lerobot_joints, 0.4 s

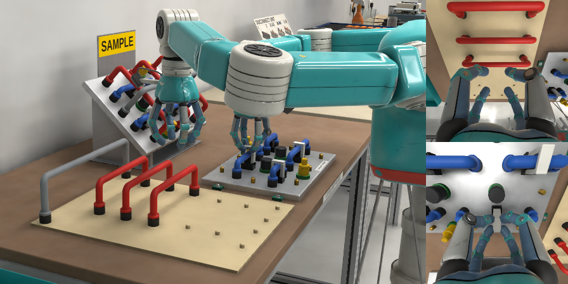R joints 88 11 -71 78 83 -91 38, 418 65 65, 1 0 -100, 70 71 1, 16, tips 0 -14 121, 15 0 121, 0 15 122, -15 0 122. L joints 69 71 -52 100 -88 100 -1, 469 348 147, 0 0 -100, 71 -70 0, 41, tips 0 27 123, 28 0 123, 0 -28 123, -28 0 123. Torso joints 429. Base. Camera -67 1396 477, 38 -88 -27, -91 -41 3
{"right_j1.pos": 87.6, "right_j2.pos": 10.8, "right_j3.pos": -71.2, "right_j4.pos": 78.1, "right_j5.pos": 83.4, "right_j6.pos": -90.6, "right_j7.pos": 37.9, "right_grip.pos": 13, "right_thumb_x.pos": 0.0, "right_thumb_y.pos": -14.2, "right_thumb_z.pos": 120.9, "right_index_x.pos": 15.0, "right_index_y.pos": 0.0, "right_index_z.pos": 121.4, "right_middle_x.pos": 0.0, "right_middle_y.pos": 15.4, "right_middle_z.pos": 122.1, "right_ring_x.pos": -15.2, "right_ring_y.pos": 0.0, "right_ring_z.pos": 122.0, "left_j1.pos": 68.9, "left_j2.pos": 70.7, "left_j3.pos": -52.0, "left_j4.pos": 99.7, "left_j5.pos": -87.5, "left_j6.pos": 99.5, "left_j7.pos": -1.1, "left_grip.pos": 33, "left_thumb_x.pos": 0.0, "left_thumb_y.pos": 27.1, "left_thumb_z.pos": 123.1, "left_index_x.pos": 27.6, "left_index_y.pos": 0.0, "left_index_z.pos": 123.2, "left_middle_x.pos": 0.0, "left_middle_y.pos": -27.6, "left_middle_z.pos": 123.2, "left_ring_x.pos": -27.8, "left_ring_y.pos": 0.0, "left_ring_z.pos": 122.9, "t1.pos": 429.4, "forward.pos": 0.0, "left.pos": 0.0, "turn_left.pos": 0.0}

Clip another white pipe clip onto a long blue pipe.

{"right_j1.pos": 87.1, "right_j2.pos": 10.7, "right_j3.pos": -71.5, "right_j4.pos": 77.9, "right_j5.pos": 83.1, "right_j6.pos": -90.3, "right_j7.pos": 37.9, "right_grip.pos": 1, "right_thumb_x.pos": -0.5, "right_thumb_y.pos": 4.3, "right_thumb_z.pos": 109.3, "right_index_x.pos": -14.0, "right_index_y.pos": 3.0, "right_index_z.pos": 99.4, "right_middle_x.pos": -2.0, "right_middle_y.pos": -17.7, "right_middle_z.pos": 96.1, "right_ring_x.pos": 16.8, "right_ring_y.pos": 2.0, "right_ring_z.pos": 96.0, "left_j1.pos": 68.8, "left_j2.pos": 70.7, "left_j3.pos": -52.0, "left_j4.pos": 99.8, "left_j5.pos": -87.5, "left_j6.pos": 99.5, "left_j7.pos": -1.0, "left_grip.pos": 33, "left_thumb_x.pos": 0.0, "left_thumb_y.pos": 27.2, "left_thumb_z.pos": 123.0, "left_index_x.pos": 27.7, "left_index_y.pos": 0.0, "left_index_z.pos": 123.1, "left_middle_x.pos": 0.0, "left_middle_y.pos": -27.8, "left_middle_z.pos": 123.1, "left_ring_x.pos": -27.9, "left_ring_y.pos": 0.0, "left_ring_z.pos": 122.9, "t1.pos": 429.3, "forward.pos": 0.0, "left.pos": 0.0, "turn_left.pos": 0.0}
